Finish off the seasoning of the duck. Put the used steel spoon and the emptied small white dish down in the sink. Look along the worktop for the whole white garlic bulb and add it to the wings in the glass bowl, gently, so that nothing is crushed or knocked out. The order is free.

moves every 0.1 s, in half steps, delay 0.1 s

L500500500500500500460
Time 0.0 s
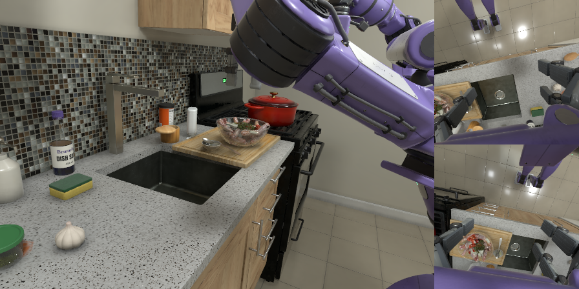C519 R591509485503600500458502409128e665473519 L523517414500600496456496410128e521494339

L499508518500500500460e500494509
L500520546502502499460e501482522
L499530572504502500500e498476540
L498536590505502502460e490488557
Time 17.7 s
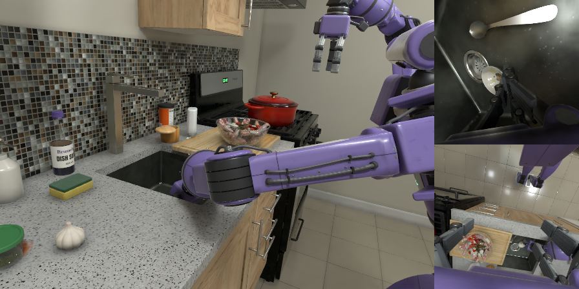C519 R591509485503600500458502409128e665473519 L471642465466589530567545441000e514554370

hold
hold
hold
hold
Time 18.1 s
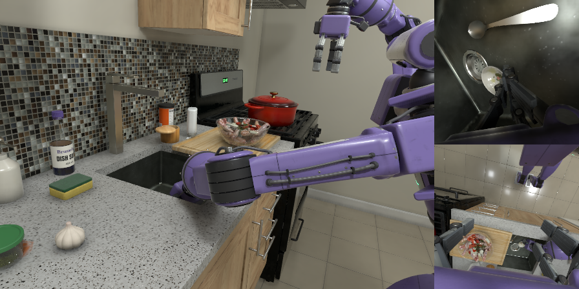C519 R591509485503600500458502409128e665473519 L471642465466589530567545441005e514555370

hold
hold
hold
hold
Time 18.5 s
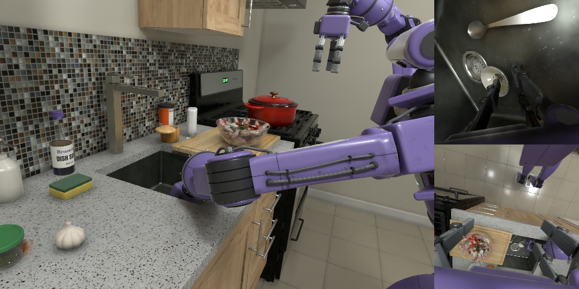C519 R591509485503600500458502409128e665473519 L471642465466589530567545441030e514555370

hold
hold
hold
L500466500
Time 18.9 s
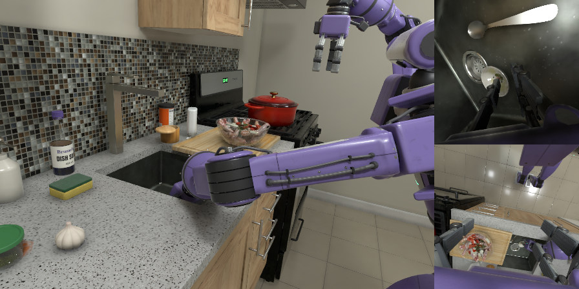C519 R591509485503600500458502409128e665473519 L471642465466589530567545441030e514555370

L498428501
L499404498e486444482
L502398499e487438484
L502396499493504499500e489440496
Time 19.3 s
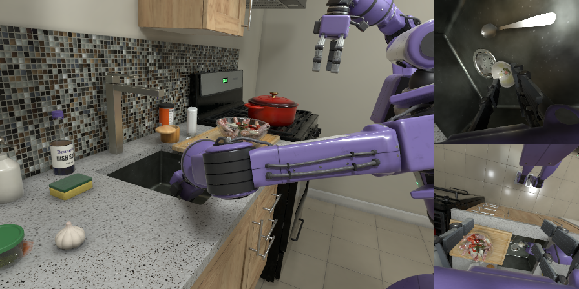C519 R591509485503600500458502409128e665473519 L471629465466589530567546441030e512548367

L503396501488506498540e493436503
L499396498488508497540e494434507
L497394493486508497540
L493396479484508498540
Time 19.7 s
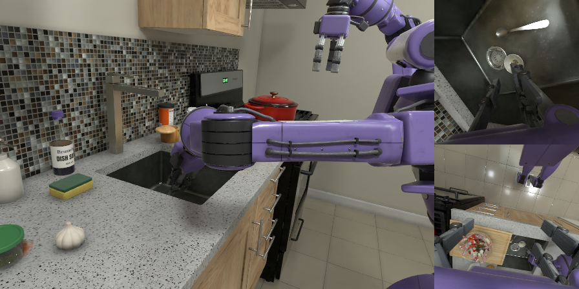C519 R591509485503600500458502409128e665473519 L471606464468591526565541436033e510534366

L489400470484510498531
L483410455483510496500e503444486
L478420440483510496500e504448474
L474432426483510496500e505458467
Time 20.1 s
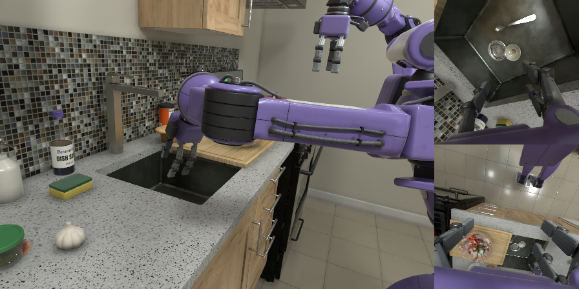C519 R591509485503600500458502409128e665473519 L469584458471594517560532427078e510521364

L470444415483508496500e508466457
L466460406484508498500e509472450
L467478399484508498500
L464484402486508497500
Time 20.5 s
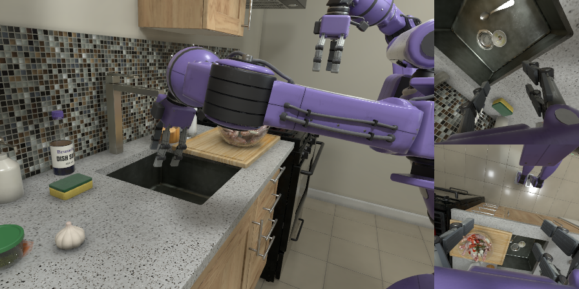C519 R591509485503600500458502409128e665473519 L463572439473596508555522420078e512513354

L463492400486508497500
L465494400487506499500
L468492401487506499500e516488452
L470494400486508497500e516488456
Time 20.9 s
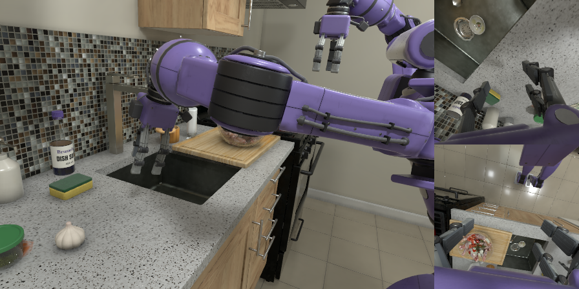C519 R591509485503600500458501409128e665473519 L455569417475597499551513415078e515512342

L468496401487508499500e515494459
L464496402488506498500e515496463
L462498403488506498500e515498465
L461512410488506498500e510506474
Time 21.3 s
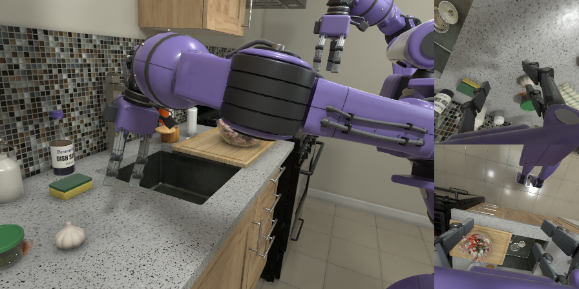C519 R591509485503600500458502409128e665473519 L448568395476597492545504411078e518510333

L462530423488504498500e506508484
L471544447
L481544471496502502500
L493530488
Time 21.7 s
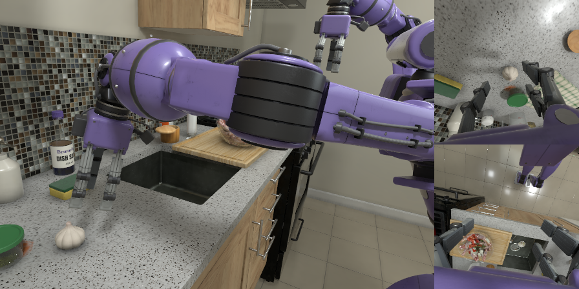C519 R591508485503600500458502409128e665473519 L440574378477596486542497409078e520512329

hold
hold
hold
hold
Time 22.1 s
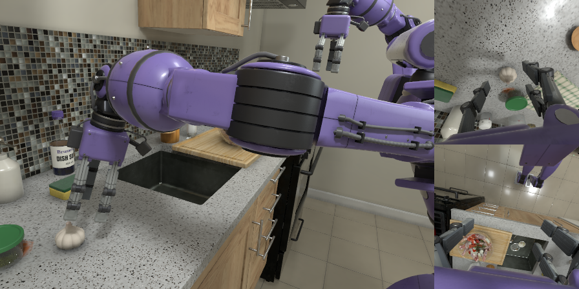C519 R591509485503600500458502409128e665473519 L439577376476596485542496409078e520513328

L499500503
hold
hold
hold
L485522491
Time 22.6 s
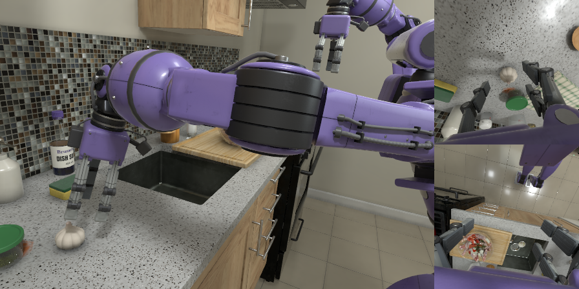C519 R591509485503600500458502409128e665473519 L439577377476596485542496409078e519513328

L470546482
L470558482
L479556487500500500500
L488544492
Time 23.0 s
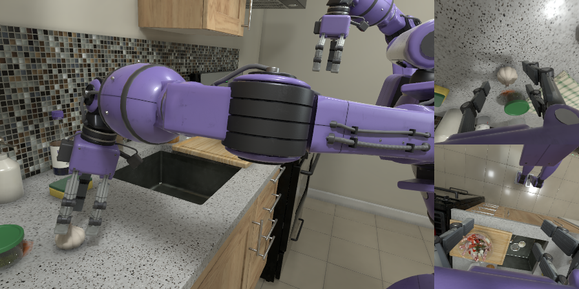C519 R591509485503600500458502409128e665473519 L434586374476596485542496409078e518517330

L491528495
L496514500
hold
hold
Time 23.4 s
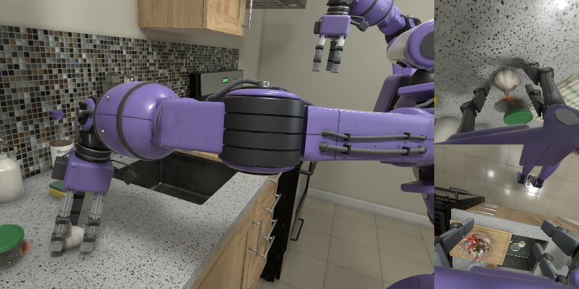C519 R591509485503600500458502409128e665473519 L432593373476596485542496409078e517521332

L501500497500500500469
hold
L500500500
hold
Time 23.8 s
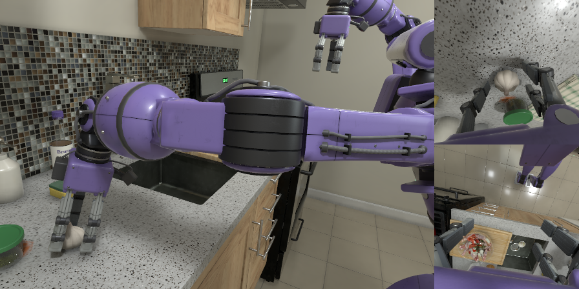C519 R591509485503600500458502409128e665473519 L432593373476596485541496409078e517521331

hold
hold
L500496500500500500497
L501478502
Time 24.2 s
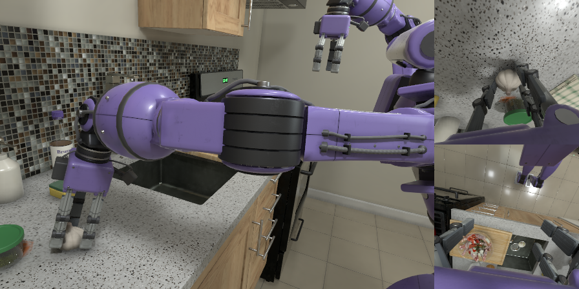C519 R591509485503600500458502409128e665473519 L432593373476596485541496409048e517521332

L503458503
Re502500499 L506444508500500500490e503472501
L507438517500500500490
L510444522500500500490
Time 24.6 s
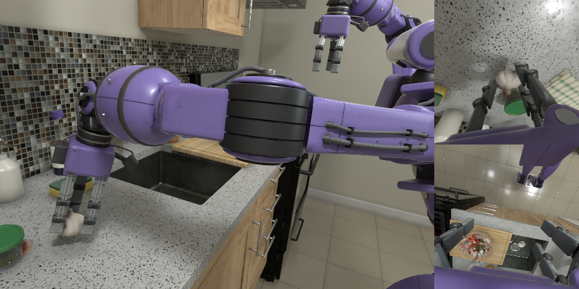C519 R591509485503600500458502409128e665473519 L433583374476596485541496409047e518517331

L512460523500500500515
L506480515
hold
L500500500
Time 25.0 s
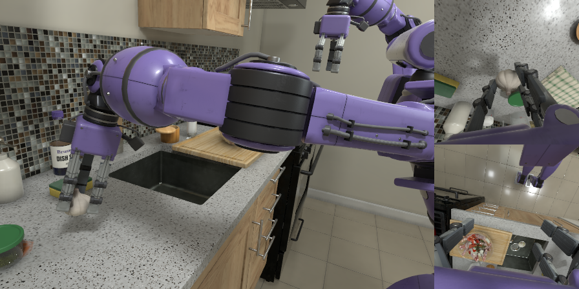C519 R591509485503600500458502409128e665473519 L434575378476596485542496409047e518514332

L500500500500500500497
L500500500500500500488
hold
hold
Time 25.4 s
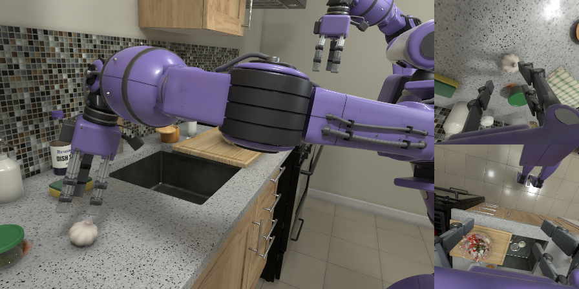C519 R591509485503600500458502409128e665473519 L434575378476596485542496409062e518514332

hold
hold
L502502499
hold
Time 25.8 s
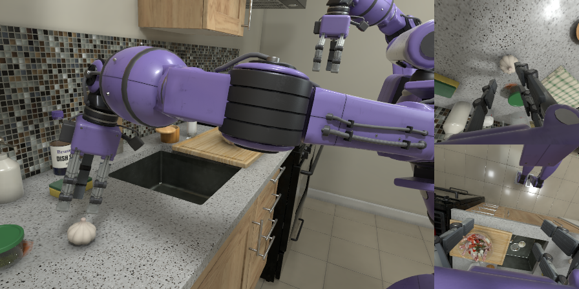C519 R591509485503600500458502409128e665473519 L434576378476596485541496409047e518514332

L499500498
hold
hold
hold
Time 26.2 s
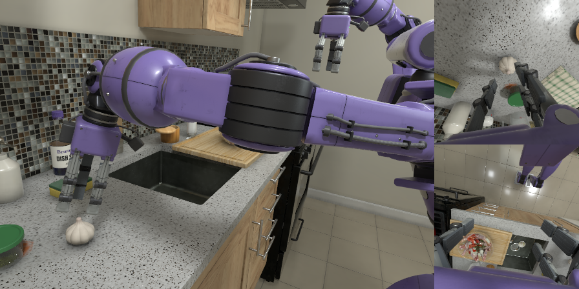C519 R591509485503600500458502409128e665473519 L434576378476596485542496409047e518514332

L503506497500500500531
L506514493
L507520491
L505522491
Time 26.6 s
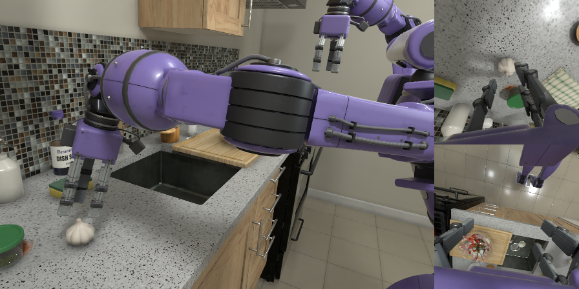C519 R591509485503600500458502409128e665473519 L435578377476596485541496409047e518514331

L499534494
L493546494499500498500
L489546494
L488538497
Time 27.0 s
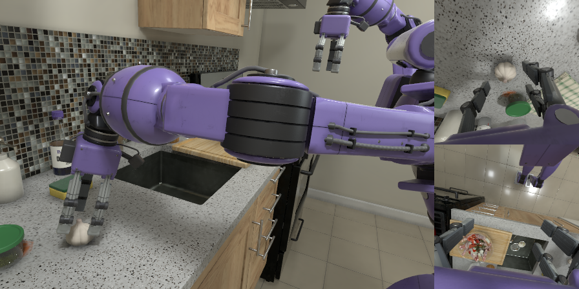C519 R591509485503600500458502409128e665473519 L435586375477596485541496409078e518517331

L492528497
L495522498
hold
L500502500
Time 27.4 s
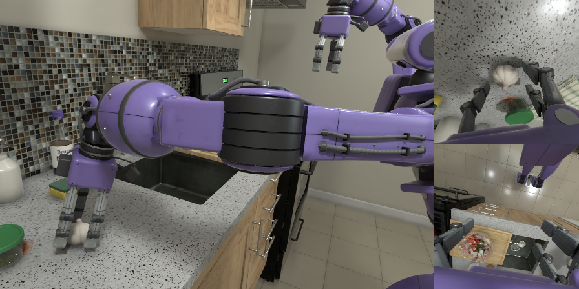C519 R591509485503600500458502409128e665473519 L433592375477596485542496409078e517521332

L500500500501500502465
Le500492500
hold
hold
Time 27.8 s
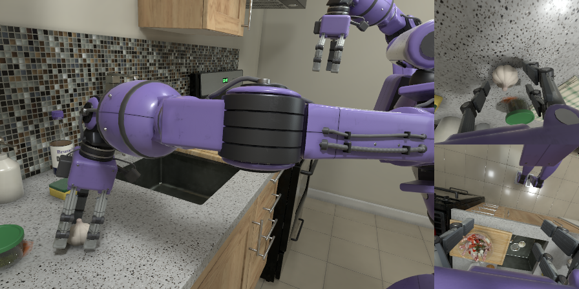C519 R591509485503600500458502409128e665473519 L433592375476596485542496409078e517520332

hold
hold
hold
hold
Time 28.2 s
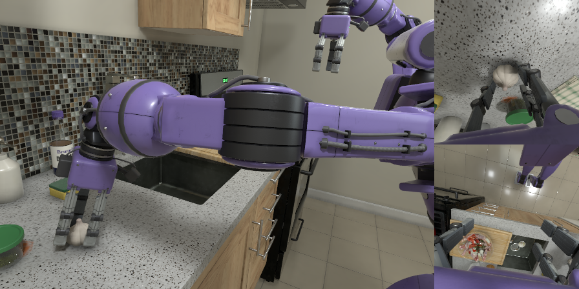C519 R591509485503600500458502409128e665473519 L433592375476596485542496409052e517520332

L500496500
L500480500
L501460502
L504444509
L509438516
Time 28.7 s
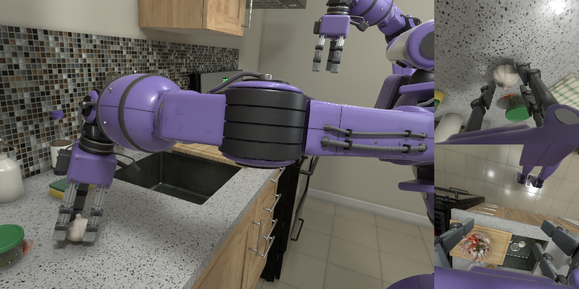C519 R591509485503600500458502409128e665473519 L433588375476596485542496409052e517518331

L512446519
L512458519
L507478512
hold
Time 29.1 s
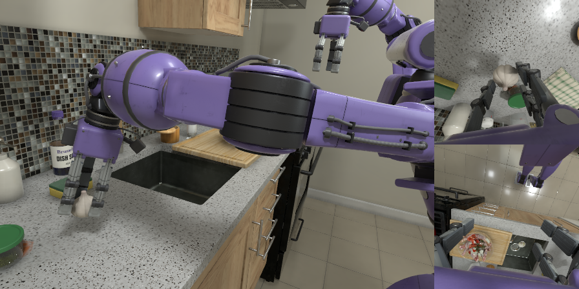C519 R591509485503600500458502409128e665473519 L436576378476596485541496409052e518514332

hold
hold
R511502526502506504500 L517494530500506500500
R524502551504512509500 L534490557500514500500e500486509
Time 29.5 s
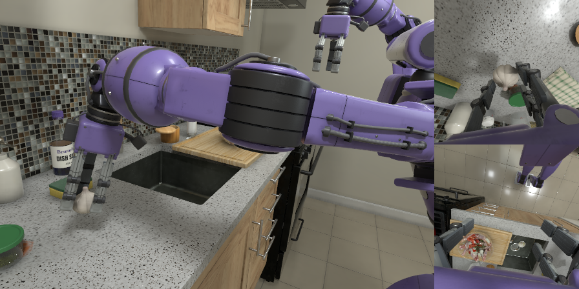C519 R591509486503600501457502410128e665473519 L436575379476596485541496409052e518514332

R525502552504510509500 L533488556499514503500e499488507
R517500539504508505500 L524490540501510502500
R510498528503506503500 L516494526502508499500
R509496526503506503500 L515496524502506499500
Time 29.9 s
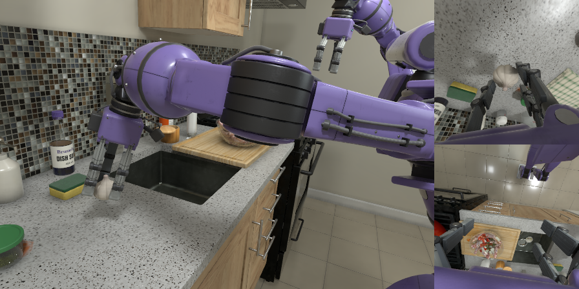C519 R596509496497600503451501413128e668485527 L443573391473596487532497405052e518512333

R514498531503508503500e505526515 L517494530500506500500
R516500532504508505500e511520510 L519492533500508500500
R512500528504506505500e516512502 L521494532500508500500
R509498520503504503500e520504496 L522496530500510500500
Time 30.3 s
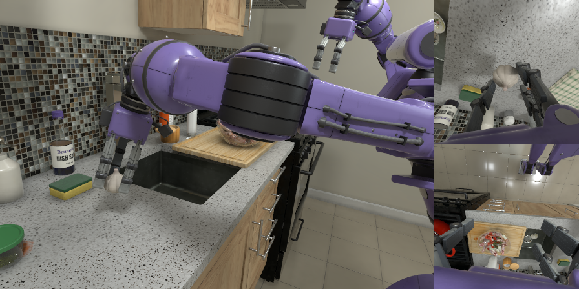C519 R599509503494600505446501416128e669492531 L446571397473596489527497404052e517511335

R509498520503504501500e525498491 L522494530501510502500
R510498524503504503500e525498491 L523492534501508502500
R511500521503504503500e521502493 L529492542500510500500
R507502512e512504497 L539490564500516500500
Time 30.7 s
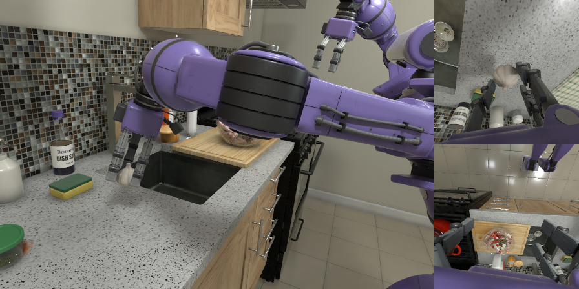C519 R600508507492599507444501417128e674493530 L451570405471595491521497402052e517511336

R502502504e502502499 L549488583501520502500
L552486591501522502500
L554486590501524502500
L553484586503524501500
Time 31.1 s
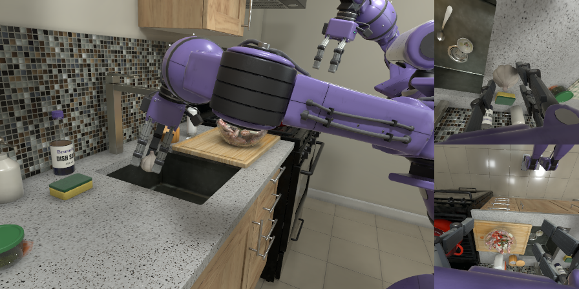C519 R601508508492599508443502418128e675493530 L462568423469595496505498400052e515510343

L551484582503522501500e492490547
L551486582501522502500e494486551
L552486584501522502500
L551484587501522502500
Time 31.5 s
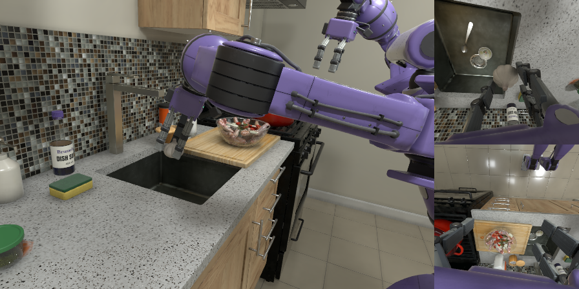C519 R601508508492599508443502418128e675493529 L474564442467594503488498401052e513508353

L549484588502522504500
L547482589503522503500e501488563
L548482590503522501500
L548482590501522502500
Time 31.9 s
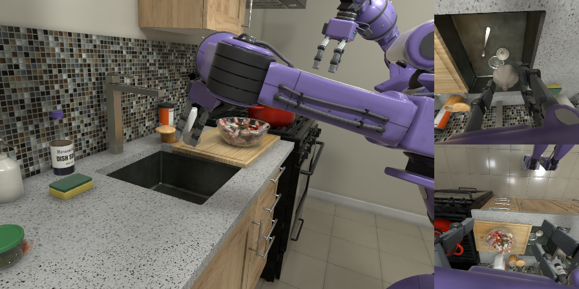C519 R601509508492599508443502418128e675493530 L485560462466594509471499404052e512507367

L549484592502522504500
L548486590502522504500
L548486590502522504500e517492573
L544488592503524503500e520492570
